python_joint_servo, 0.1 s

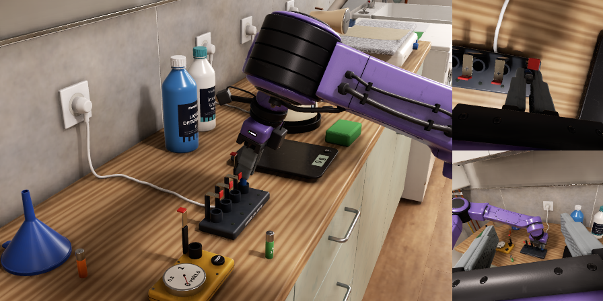R joints 139 45 80 127 64 11 61, 376 92 450, 33 94 -7, 94 -33 4, 94. L joints 140 60 26 104 68 75 59, 529 417 70, 23 22 -95, 70 -71 0, 12. Torso joints 743. Camera -328 744 528, 86 -29 -41, -32 -95 -1
right.servo_j([2.427, 0.777, 1.390, 2.218, 1.112, 0.190, 1.066])
right.gripper.move(0.094)
left.servo_j([2.451, 1.046, 0.453, 1.823, 1.193, 1.313, 1.028])
left.gripper.move(0.012)
torso.move(0.743)

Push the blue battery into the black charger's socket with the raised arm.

left.servo_j([2.432, 1.046, 0.455, 1.822, 1.188, 1.296, 1.042])
left.gripper.move(0.000)
